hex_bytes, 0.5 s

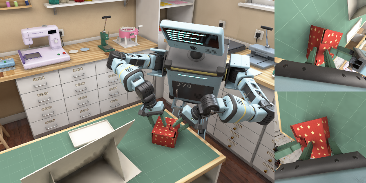R 108 727 883, 37 92 -11, -87 38 30, 52. L 196 718 850, -59 79 20, -74 -62 25, 26. Base. Camera 798, 0 51 86, 100 1 0

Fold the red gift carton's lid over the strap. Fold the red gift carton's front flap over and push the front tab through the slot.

8087EA8058008008008607FE7E5812800800800C37800800800
